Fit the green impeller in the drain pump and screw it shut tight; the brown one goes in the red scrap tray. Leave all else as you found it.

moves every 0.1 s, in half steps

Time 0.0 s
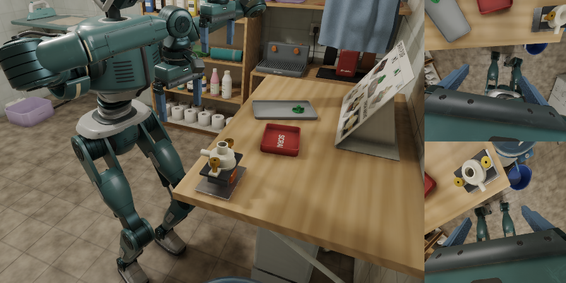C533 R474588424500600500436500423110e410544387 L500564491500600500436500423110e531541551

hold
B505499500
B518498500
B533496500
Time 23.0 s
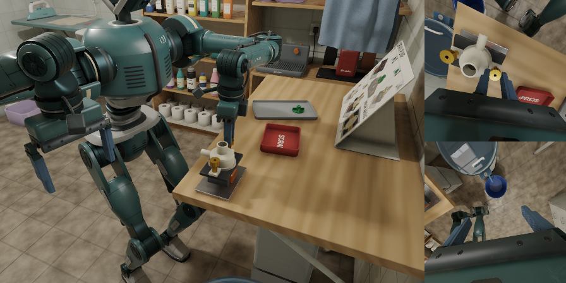C533 R434588362500600500436500423110e365560373 L507611429499600499513501599025e540567496

L503500501503374501500e501496502
L503500501503374501500
L501500502502374499500
L501500502503374501500e501494502
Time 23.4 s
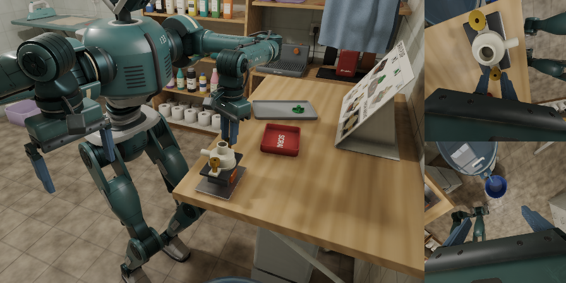C533 R434588362500600500436500423110e365559373 L507611428500600499430501572025e540567496

L502500504503374501500
L502500504503374501500
L502500504503374501500e501496502
L502500504503374501500
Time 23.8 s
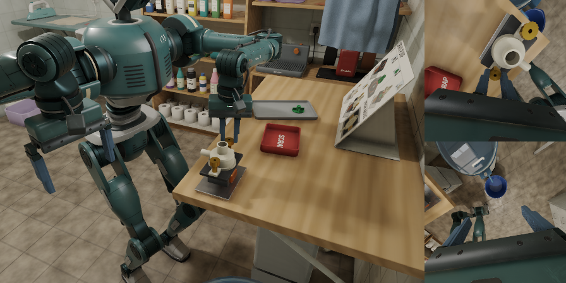C533 R434588362500600500436500423110e365559373 L508611428500600499400500490025e540565496

L501500502502374504500e502492504
L501500502502374504500
L499500503501374502500
L499500503501374502500e498490501
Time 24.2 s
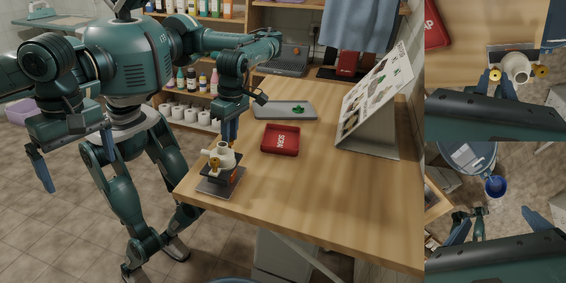C533 R434588362500600500436500423110e365559373 L508611428500600499445500416025e540564496

L499500503501374502500
L499500503501374502500
L499500503501374502500
L499500503501374502500
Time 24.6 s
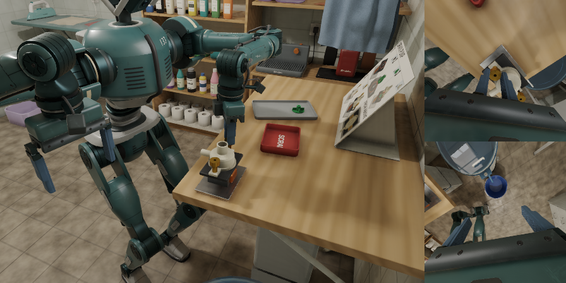C533 R434588362500600500436500423110e366560373 L508611429500600499532499405025e539562496

L501500502501382502500e501492502
L501500502501424502500
L501500502501470502500
hold
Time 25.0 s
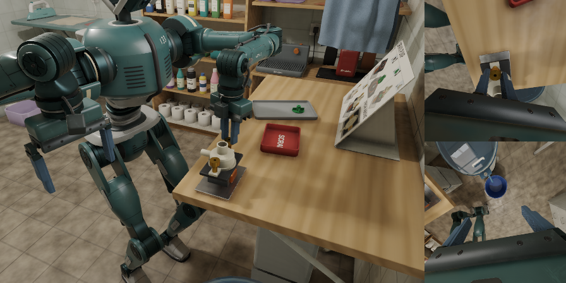C533 R434588362500600500436500423110e365560373 L508611429500600499570500428025e539561497

hold
L500500500500550500514
L500500500500600500509
L500500500500624500500e499502498
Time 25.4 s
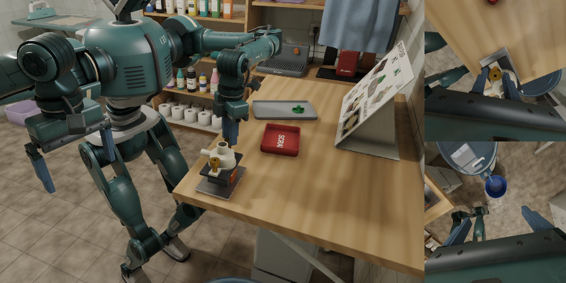C533 R434588362500600500436500423110e365560373 L508611429500600499532500405034e540563496

L498500501500624500500
L498500501499624498500
L500500500500624500500
L500500500500626500500
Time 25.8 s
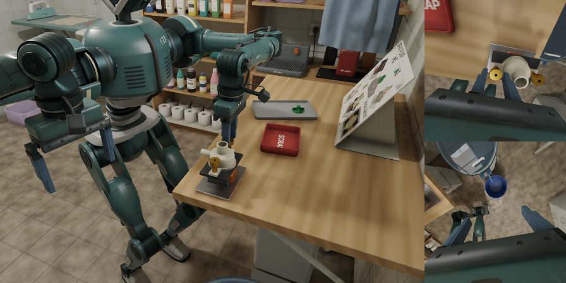C533 R434588362500600500436500423110e366560373 L508611429499600500447499415034e540564496

L500500500500626500500e500500500
L500500500499626498500
L502500499499624498500
L500500500500624500500
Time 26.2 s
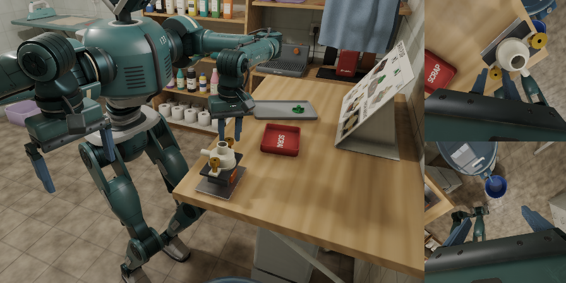C533 R434588362500600500436500423110e366560373 L508611429500600500401500488034e540565496

L500500500500624500500
L500500500500624500500e500502500
L500500500497626499500
L500500500497624499500
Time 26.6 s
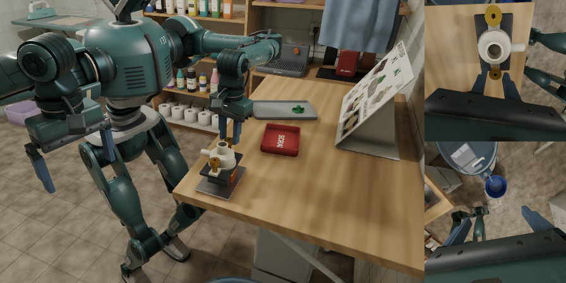C533 R434588362500600500436500423110e366560373 L508611429499600499428500570034e540566496

L500500500499624498500
L500500500500624500500e499500498
L499500498500626500500
L500500500499626498500
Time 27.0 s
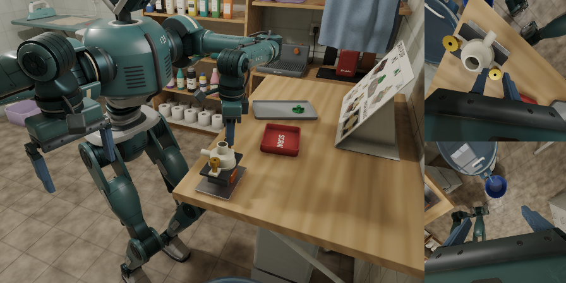C533 R434588362500600500436500423110e365560373 L508611429499600500509500600034e540567496

L500502500499624498500
L500500500499624498500e501500502
L500498500500624500495
L500498500500626500500
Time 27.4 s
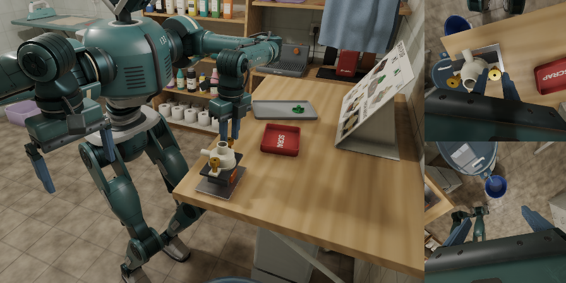C533 R434588362500600500436500423110e366560373 L508611429500600500583500556029e539567496

L500500500498618501500
L500500500498576501500
hold
hold
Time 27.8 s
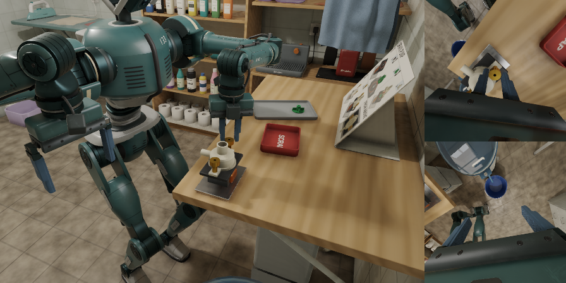C533 R434588362500600500436500423110e366560373 L508611429499600500599501514029e540569496

hold
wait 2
L500502500500452500487e501490502
L500500500502402499500
L500500500502376499500
